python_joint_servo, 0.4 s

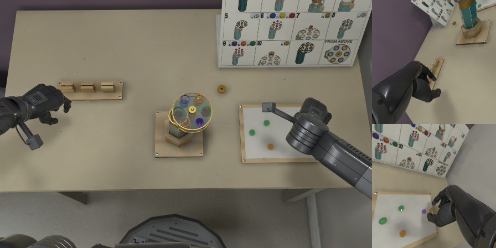R joints 113 48 -117 111 -122 70 -89, 533 -237 100, -1 -1 -100, 94 -33 -1, 14, tips 15 26 124, 15 67 126, 6 44 74, -10 40 66, -21 39 60. L joints 111 99 -102 124 90 -57 -2, 379 385 131, 0 1 -100, -90 44 1, 13, tips 15 -27 125, 15 -67 125, 7 -44 74, -10 -40 66, -21 -39 60. Torso joints 225. Base. Camera 139 -16 1091, 30 7 -95, 25 -97 1
right.servo_j([1.980, 0.838, -2.038, 1.936, -2.136, 1.230, -1.554])
right.gripper.move(0.014)
right.move_thumb(0.015, 0.026, 0.124)
right.move_index(0.015, 0.067, 0.126)
right.move_middle(0.006, 0.044, 0.074)
right.move_ring(-0.010, 0.040, 0.066)
right.move_little(-0.021, 0.039, 0.060)
left.servo_j([1.938, 1.733, -1.779, 2.161, 1.573, -0.995, -0.034])
left.gripper.move(0.013)
left.move_thumb(0.015, -0.027, 0.125)
left.move_index(0.015, -0.067, 0.125)
left.move_middle(0.007, -0.044, 0.074)
left.move_ring(-0.010, -0.040, 0.066)
left.move_little(-0.021, -0.039, 0.060)
torso.move(0.225)
base.move(0.000, 0.000, 0.000)

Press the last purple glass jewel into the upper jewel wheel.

right.servo_j([1.899, 0.843, -2.098, 1.890, -2.245, 1.135, -1.516])
right.move_thumb(0.015, 0.027, 0.125)
right.move_little(-0.021, 0.039, 0.059)
left.servo_j([1.940, 1.734, -1.776, 2.162, 1.575, -0.999, -0.033])
left.move_index(0.015, -0.066, 0.125)
torso.move(0.224)
